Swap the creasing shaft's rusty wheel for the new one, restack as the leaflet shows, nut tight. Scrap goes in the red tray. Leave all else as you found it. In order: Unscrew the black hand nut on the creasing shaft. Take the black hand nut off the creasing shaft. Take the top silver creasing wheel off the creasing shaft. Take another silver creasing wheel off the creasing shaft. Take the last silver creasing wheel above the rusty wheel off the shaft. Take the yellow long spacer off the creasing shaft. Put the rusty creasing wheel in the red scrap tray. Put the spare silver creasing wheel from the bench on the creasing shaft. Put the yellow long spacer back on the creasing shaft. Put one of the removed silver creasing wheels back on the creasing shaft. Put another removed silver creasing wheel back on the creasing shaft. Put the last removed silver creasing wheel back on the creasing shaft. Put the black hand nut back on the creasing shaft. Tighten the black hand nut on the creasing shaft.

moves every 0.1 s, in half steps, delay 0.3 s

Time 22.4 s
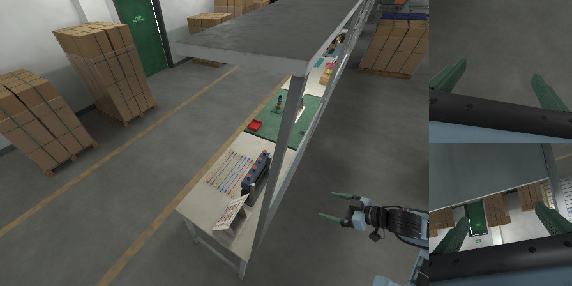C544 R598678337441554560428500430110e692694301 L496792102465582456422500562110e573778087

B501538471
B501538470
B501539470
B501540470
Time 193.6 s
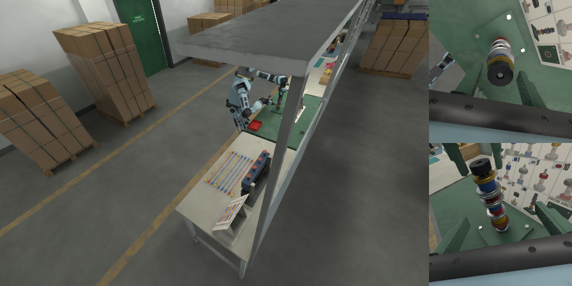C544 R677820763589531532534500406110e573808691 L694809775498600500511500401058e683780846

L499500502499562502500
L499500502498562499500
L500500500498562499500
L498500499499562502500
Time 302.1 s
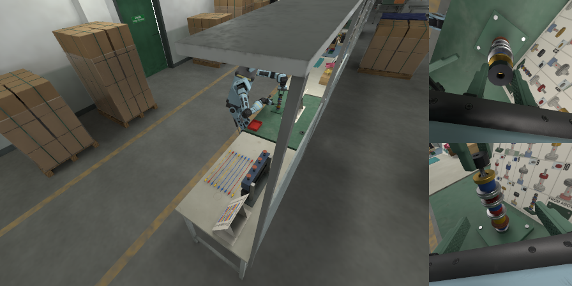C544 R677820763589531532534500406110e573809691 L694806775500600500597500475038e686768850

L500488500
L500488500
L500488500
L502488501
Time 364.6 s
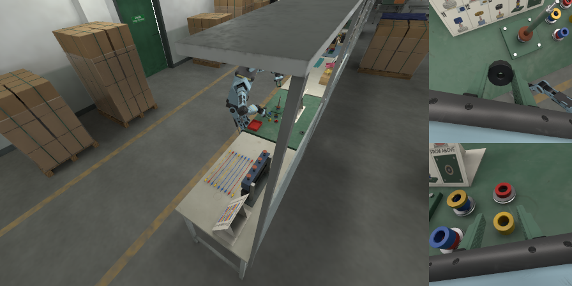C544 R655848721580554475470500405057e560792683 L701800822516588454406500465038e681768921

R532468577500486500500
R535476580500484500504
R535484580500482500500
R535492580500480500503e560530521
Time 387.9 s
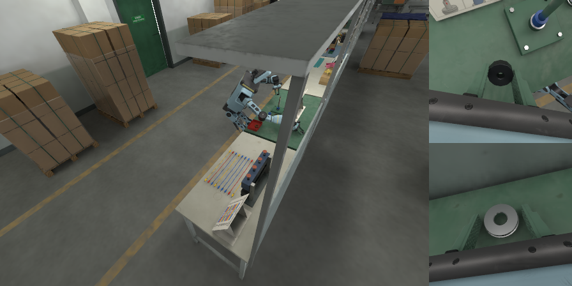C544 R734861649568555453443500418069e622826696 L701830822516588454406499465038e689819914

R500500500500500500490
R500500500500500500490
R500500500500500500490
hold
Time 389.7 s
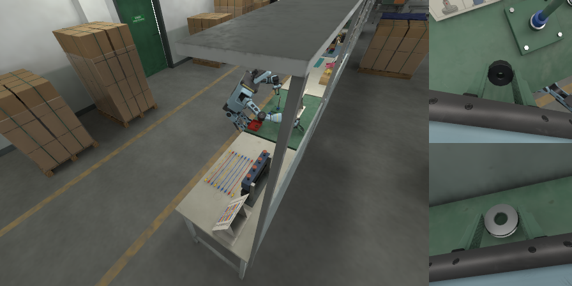C544 R731849652568555452443500418056e616823690 L701830822516588454406499465038e689819914

R460468530
R463476527
R466480524
R472486520
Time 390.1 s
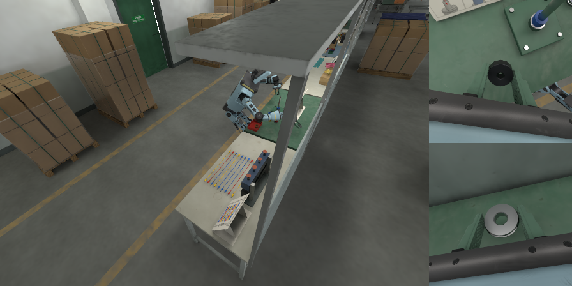C544 R722840658569555452443500418056e607821685 L701830822516588454406499465038e689819914

R478490515
R484494509
R489496507
hold
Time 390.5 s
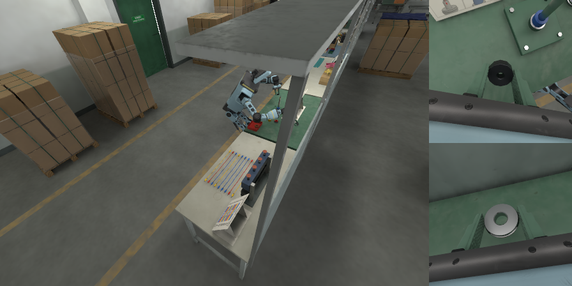C544 R715836663568555452443500418056e602820683 L701830822516588454406499465038e689819914

R499498502
R500498500
hold
R499496502
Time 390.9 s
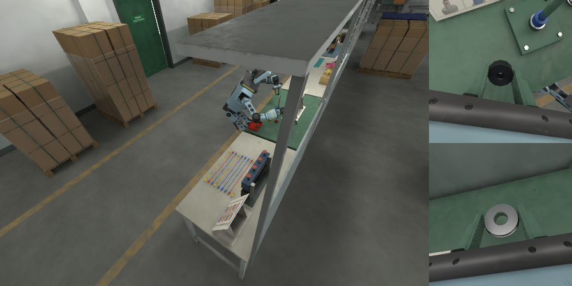C544 R713836664568555453443500418056e600820682 L701830822516588455406499465038e689819914

R499488502e499494502 L500490500e499496497
R500472500499500497500e499480502 L500474500e498486495
R500456500e499466504 L500458500499500497500e496472494
R498446499e501456504 L497450501e496462494
R500440500e501450504 L497442501e496456492
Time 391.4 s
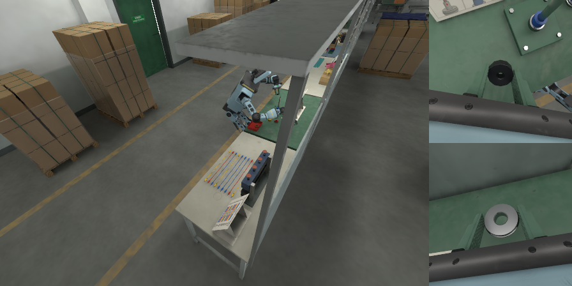C544 R714833664569555452443500418056e600818683 L701827822516587454406499465038e689817914

R500444500e501450504 L500444500e496454494
R499450502498500499500e498452506 L500452500e492454497
R497452501e498452506 L500456500e491454501
R499454502501500498500e497452508 L500456500501500498500e489456500
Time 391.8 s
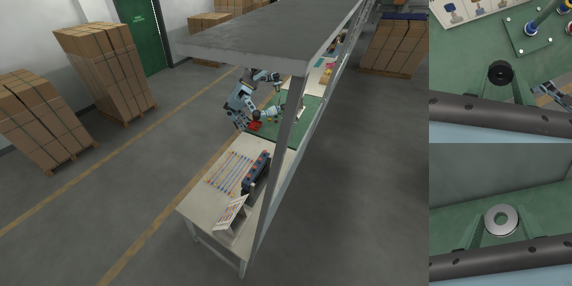C544 R714820664569554452443500418056e601808684 L701815822517587454406500465038e688808912

R500454500e497450508 L497456501e487456500
R500458500e499450510 L499456502e487454502
R497462501e498452512 L500460500e484456503
R497472501499500502500e497454514 L500468500499500502500e480460503
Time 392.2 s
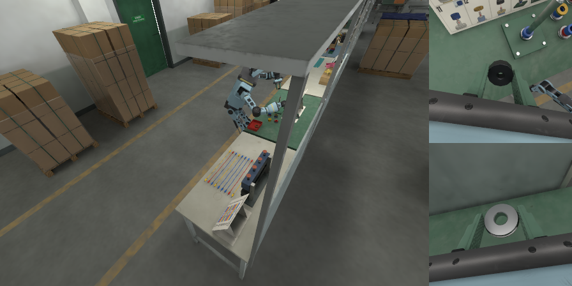C544 R714810664570554452443501418056e600798685 L701806822518587454406501465038e686798912

Re498460516 Le475470504
R500508500501500503500 L500502500501500503500
R500510500
hold
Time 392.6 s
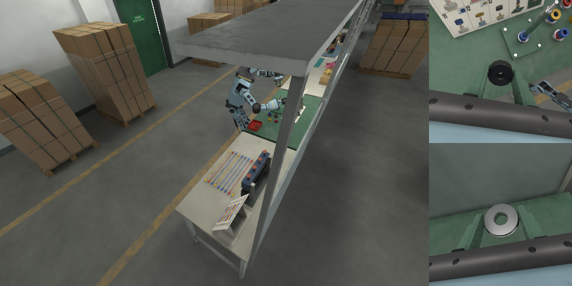C544 R713804664569554452443500418056e599788688 L701799822517587454406500465038e681790913

hold
R498490499
L499498502
R495498502
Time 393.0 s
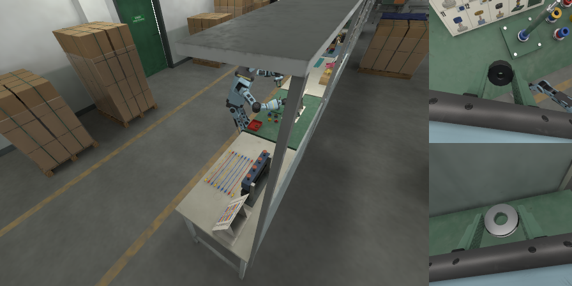C544 R713806664569555452443500418056e599788688 L701800822516588455406500465038e681790912

R490496505498502499500
R481494510
R475494517
R467496522500498500500
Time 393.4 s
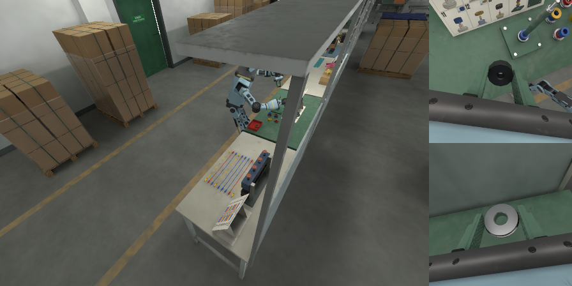C544 R712806665568555452442500418056e598788688 L701800822516588455406500465038e681790913

R462496529500496500500
R456494533500496500500
R454492541500494500500
R450492550500492500500
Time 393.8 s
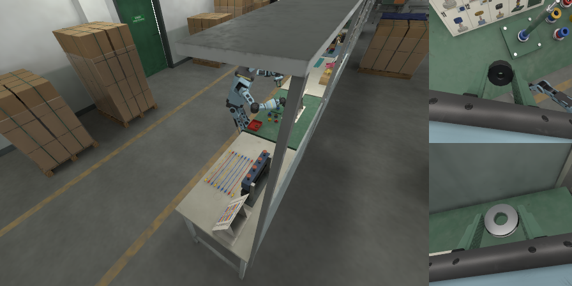C544 R706805669569555452443500418056e592788686 L701800822516588455406500465038e681790913

R451494561500488500500
R455492569500486500500
R460492573500486500500
R466490577500484500500
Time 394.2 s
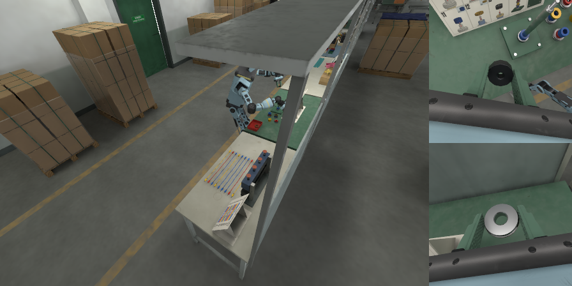C544 R695804680572554456448500414056e583787683 L701800822516588455406500465038e681790913

R472490579500482500500
R478490581502480501500
R481490583502480501500
R490490583500480500500
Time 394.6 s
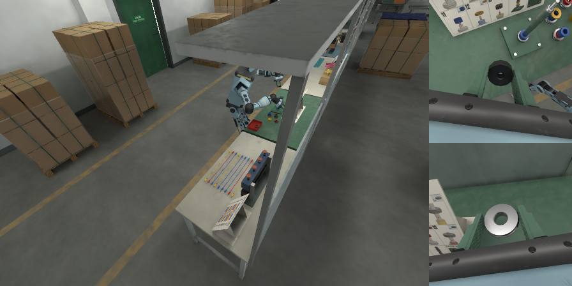C544 R688802696576554465459499409056e577785682 L701800822516588455406500465038e681790913

R495490585500480500500
R500490583500480500500
R505490582500480500500
R507492583500478500500
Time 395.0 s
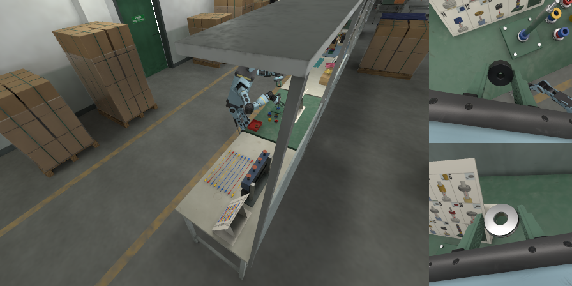C544 R685801714581555477473500404056e579786682 L701800822516588455406500465038e681790913

R509494584500480500500
R515496584500482500500
R519496585501482498500
R519498583501482498500
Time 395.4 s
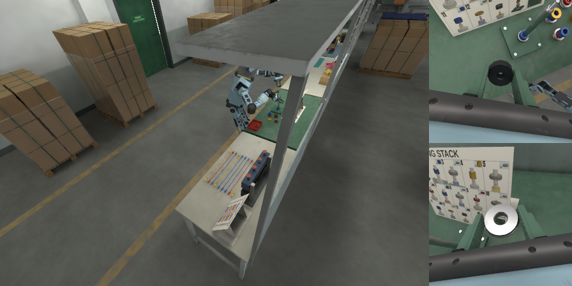C544 R686799731583555489487500401056e588789685 L701800822516588455406500465038e681790913

R518498581500484500500
R518500581500486500500
R519502579500488500500
R518502574500490500500
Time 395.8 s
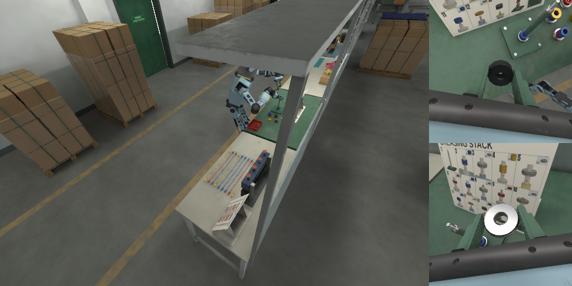C544 R690799749584555500500500400056e600793691 L701800822516588455406500465038e681790913

R517500567500494500500
R514502558501496498500
R512504549
R509504539500498500500
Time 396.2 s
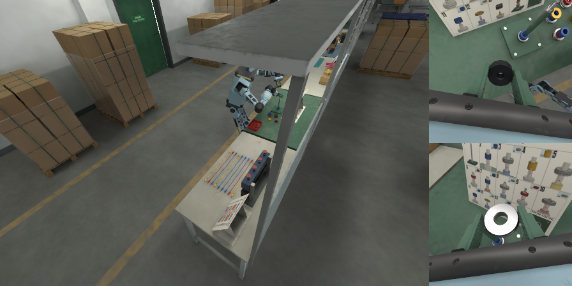C544 R694800765583555506507500400056e612796699 L701800822516588455406500465038e681790913

R506502530
R504504518
R501508509
hold
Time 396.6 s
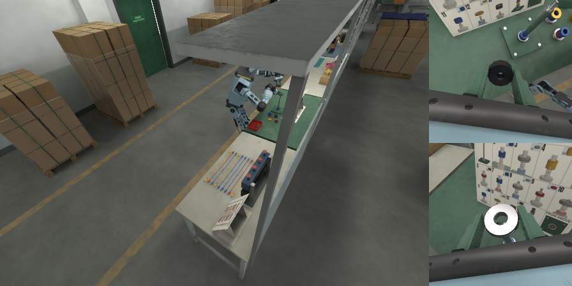C544 R697801774584555507508500400056e619797705 L701800822516588455406500465038e681790913

hold
hold
hold
R500502500
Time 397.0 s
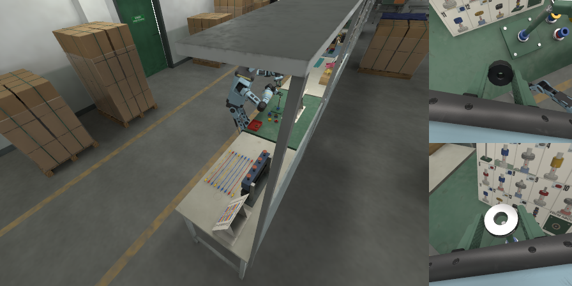C544 R697802775583555507509500400056e619798706 L701800822516588455406500465038e681790913

R501506498
R501510498
R501512498
R499512497
R498510499
R498508499
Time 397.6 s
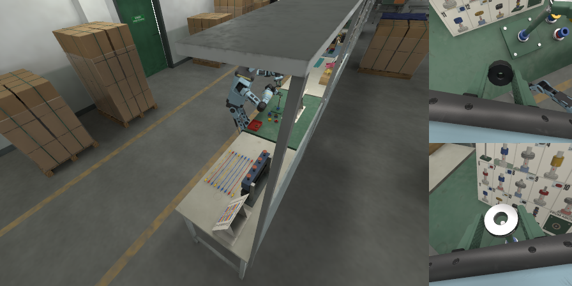C544 R697803775583555507509500400056e618799706 L701800822516588455406500465038e681790913

R500510500
R498512499
R498508499
hold
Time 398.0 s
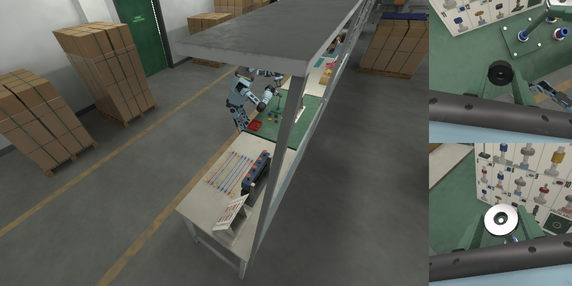C544 R697806775584554507508500400056e617800706 L701800822516588455406500465038e681790913

hold
R500500500
R501502503
R501506503
R501508503
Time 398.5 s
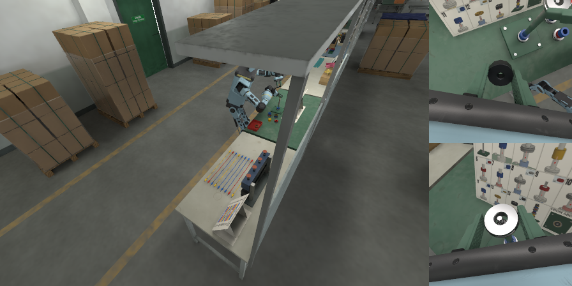C544 R697807775584555507509500400056e617801706 L701800822516588455406500465038e681790913

R499510502
R497510501
R498510499
R500512500
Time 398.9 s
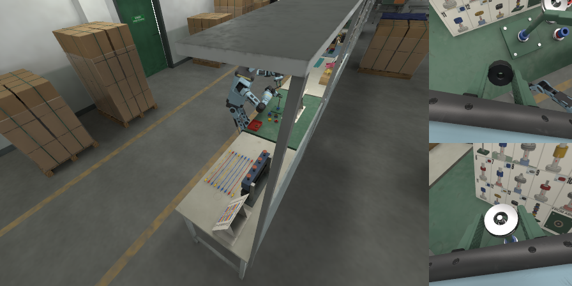C544 R697809775584555507508499400056e617802706 L701800822516588455406500465038e681790913

R500512500
R498510499
R498510499
R498510499
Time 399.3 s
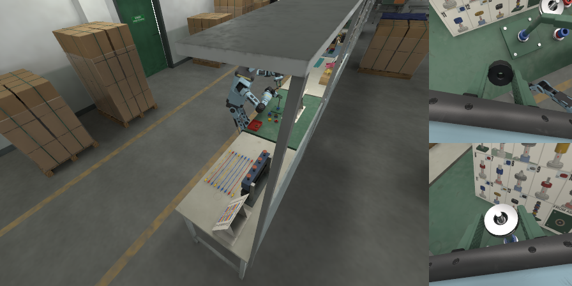C544 R697812775584555507509500400056e616803706 L701800822516588455406500465038e681790913

R500510500
R500510500
R500510500
R500510500
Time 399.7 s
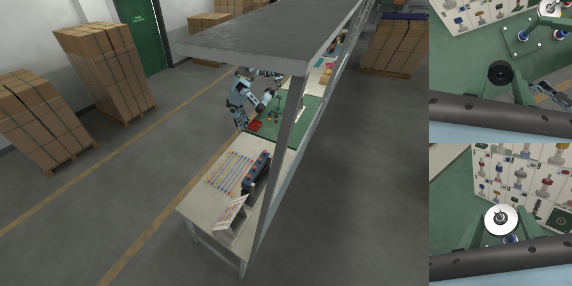C544 R697814775583555507509500400056e615804706 L701800822516588455406500465038e681790913

R500510500
R500510500
R498508499
R498504499
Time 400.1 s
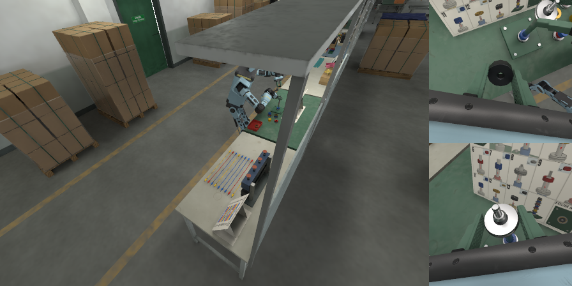C544 R697817775583555507508500400056e614805706 L701800822516588455406500465038e681790913

hold
hold
hold
hold
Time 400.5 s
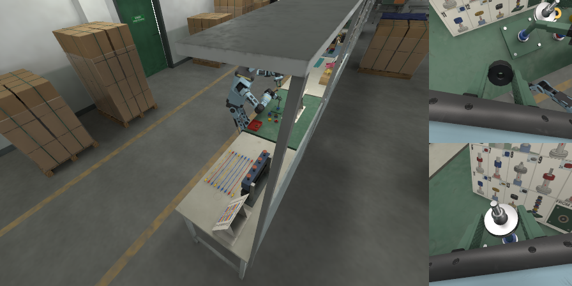C544 R697818775584555507509500400056e613806706 L701800822516588455406500465038e681790913

R500502500
R500506500
R500514500
R500518500
R499522502
R499524502
R499526502
